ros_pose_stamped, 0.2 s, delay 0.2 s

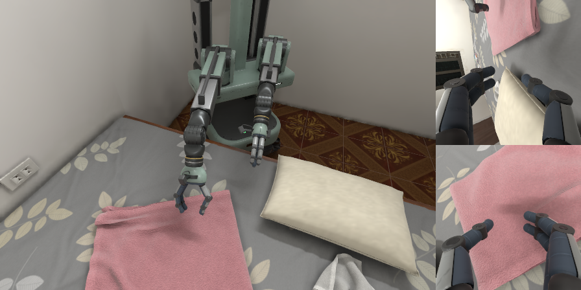R 723 -549 103, 58 -28 -76, -62 -77 -18, 50, tips 0 -34 145, 12 33 147, -12 33 146. L 650 -275 140, 71 -50 -50, -41 29 -87, 43, tips 0 31 145, 12 -30 147, -12 -30 147. Camera 1068 -612 775, -63 28 -73, 39 92 1
right_pose: {position: {x: 0.7227, y: -0.5486, z: 0.1031}, orientation: {x: 0.875, y: -0.341, z: 0.343, w: 0.028}}
right_gripper: {position: 0.0500}
right_thumb: {thumb_x: 0.0000, thumb_y: -0.0337, thumb_z: 0.1450}
right_index: {index_x: 0.0115, index_y: 0.0334, index_z: 0.1471}
right_middle: {middle_x: -0.0115, middle_y: 0.0334, middle_z: 0.1464}
left_pose: {position: {x: 0.6500, y: -0.2747, z: 0.1395}, orientation: {x: -0.399, y: 0.769, z: -0.444, w: 0.230}}
left_gripper: {position: 0.0433}
left_thumb: {thumb_x: 0.0000, thumb_y: 0.0305, thumb_z: 0.1454}
left_index: {index_x: 0.0115, index_y: -0.0299, index_z: 0.1466}
left_middle: {middle_x: -0.0115, middle_y: -0.0299, middle_z: 0.1466}

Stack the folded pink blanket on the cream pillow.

right_pose: {position: {x: 0.7629, y: -0.4797, z: 0.0981}, orientation: {x: 0.932, y: -0.197, z: 0.288, w: 0.100}}
right_gripper: {position: 0.0502}
right_thumb: {thumb_x: 0.0000, thumb_y: -0.0340, thumb_z: 0.1451}
right_index: {index_x: 0.0115, index_y: 0.0333, index_z: 0.1471}
right_middle: {middle_x: -0.0115, middle_y: 0.0333, middle_z: 0.1468}
left_pose: {position: {x: 0.6499, y: -0.2749, z: 0.1396}, orientation: {x: -0.398, y: 0.769, z: -0.444, w: 0.230}}
left_gripper: {position: 0.0436}
left_thumb: {thumb_x: 0.0000, thumb_y: 0.0298, thumb_z: 0.1454}
left_index: {index_x: 0.0115, index_y: -0.0293, index_z: 0.1466}
left_middle: {middle_x: -0.0115, middle_y: -0.0300, middle_z: 0.1466}
